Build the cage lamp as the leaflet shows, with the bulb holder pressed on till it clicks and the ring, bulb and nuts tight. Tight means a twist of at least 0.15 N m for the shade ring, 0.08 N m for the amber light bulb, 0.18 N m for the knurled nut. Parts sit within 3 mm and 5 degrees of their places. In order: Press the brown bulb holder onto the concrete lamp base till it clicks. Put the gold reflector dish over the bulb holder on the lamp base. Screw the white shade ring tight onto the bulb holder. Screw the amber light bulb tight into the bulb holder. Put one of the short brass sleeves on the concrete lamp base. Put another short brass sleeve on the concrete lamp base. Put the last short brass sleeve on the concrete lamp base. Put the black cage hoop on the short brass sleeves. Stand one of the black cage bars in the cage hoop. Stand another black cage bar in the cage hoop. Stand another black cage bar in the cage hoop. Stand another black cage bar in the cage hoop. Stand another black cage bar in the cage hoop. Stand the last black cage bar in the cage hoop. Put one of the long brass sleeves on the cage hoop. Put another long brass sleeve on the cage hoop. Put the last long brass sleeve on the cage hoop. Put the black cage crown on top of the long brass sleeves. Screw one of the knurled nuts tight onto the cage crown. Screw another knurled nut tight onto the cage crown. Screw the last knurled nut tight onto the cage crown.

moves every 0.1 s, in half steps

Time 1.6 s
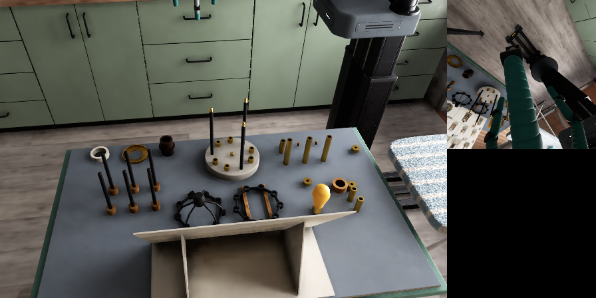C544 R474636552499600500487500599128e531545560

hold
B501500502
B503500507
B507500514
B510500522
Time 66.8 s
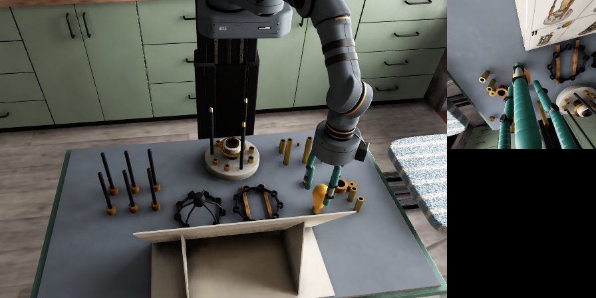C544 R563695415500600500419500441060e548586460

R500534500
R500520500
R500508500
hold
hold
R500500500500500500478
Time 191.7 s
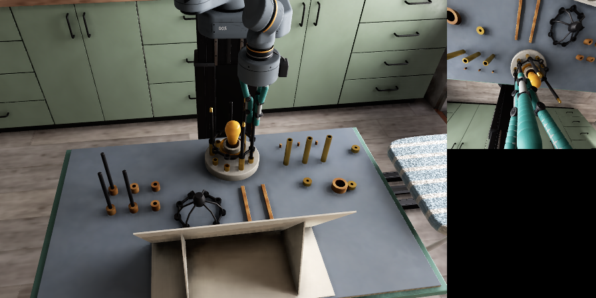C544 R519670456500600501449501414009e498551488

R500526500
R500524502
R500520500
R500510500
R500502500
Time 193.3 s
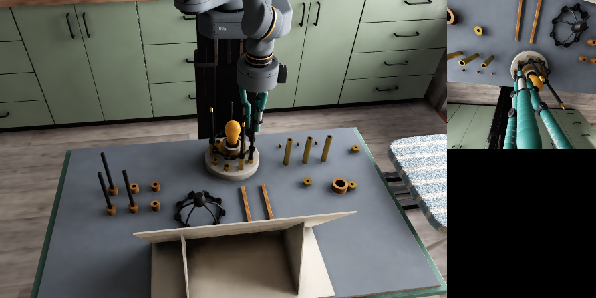C544 R519673456501600500449501414019e499553486

R498448500
R495432497502500502505
R477438489
R451456476
R428480465500502500500
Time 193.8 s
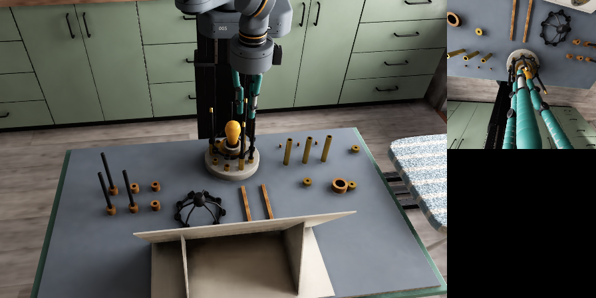C544 R512659452500600501449501414024e493546491

R412498457
R406506456
R408506456
R407506454498500500500
R407506454e450522481
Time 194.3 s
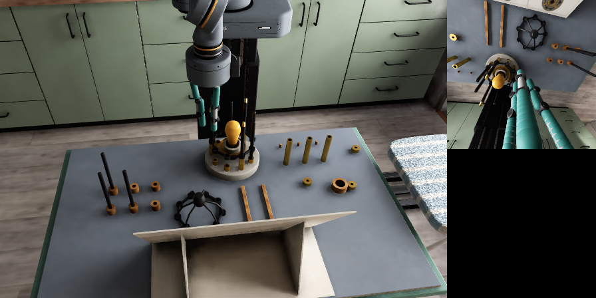C544 R487660440501600501449501414024e480549486

R405506454e448528481
R406506456
R408506456
R409508453
R407508454497500503500
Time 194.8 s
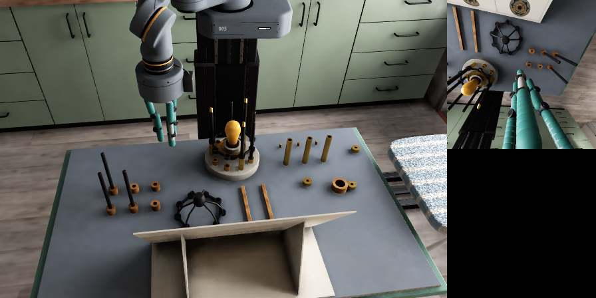C544 R461662427501600501449501414024e467558478

R407506454
R407506454
R410510455
R426524464498500500500
R447538473
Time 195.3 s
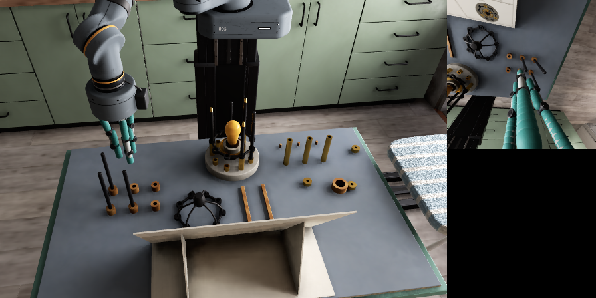C544 R439666416501600500449501414024e455570469

R472540484
R490530492
R499516496
hold
hold
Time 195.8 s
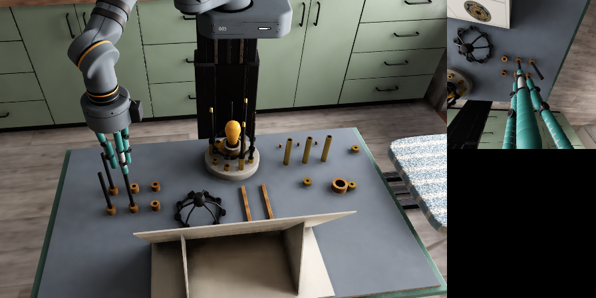C544 R436671414500600500449500414024e453576467

hold
hold
R502510502
R502522502
R502536500
R502546498
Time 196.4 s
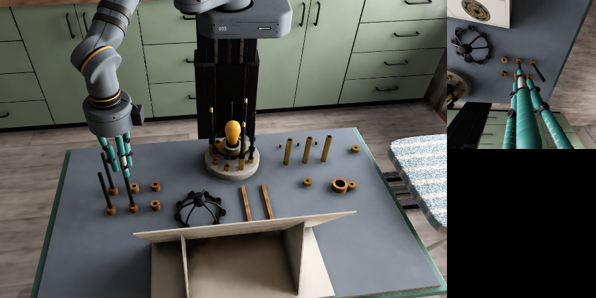C544 R436674414500600499449499414024e453578466

R502540500
R500526500
R500512500
hold
hold
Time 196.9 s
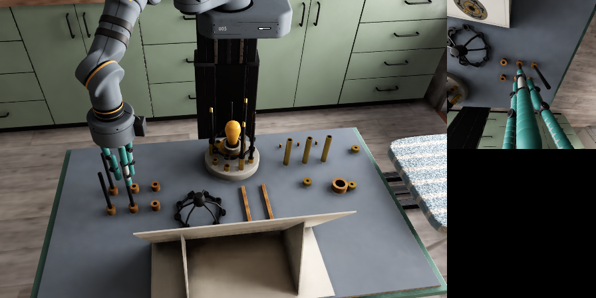C544 R437682414500600499449500414024e452582465

R498500500500500500483
hold
hold
hold
hold
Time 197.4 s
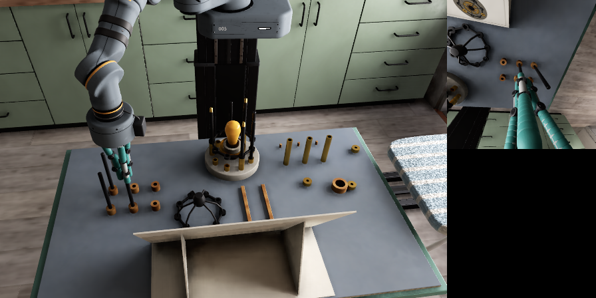C544 R436682414500600499449500414009e452582465

hold
R500500500500500500497
hold
hold
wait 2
R500486500
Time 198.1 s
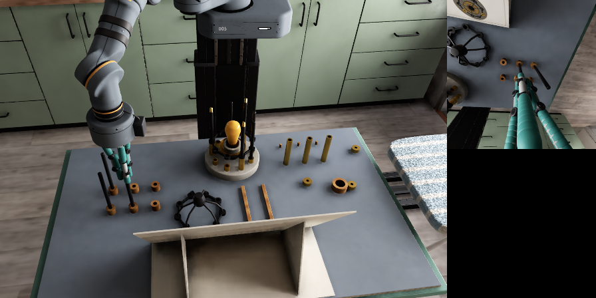C544 R436682414500600499449500414008e452582465

R500470500
R502450500
R502436500
R500442500
R500462500
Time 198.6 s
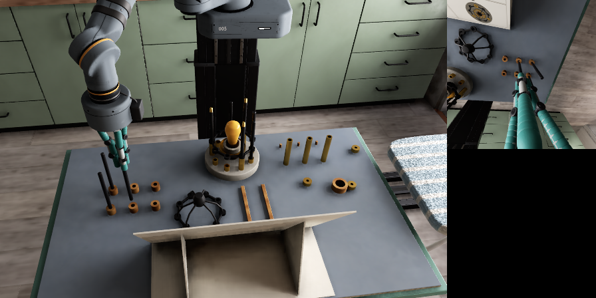C544 R437670414500600499449499414008e453574467

R500484500
R500496500
hold
hold
R508494508
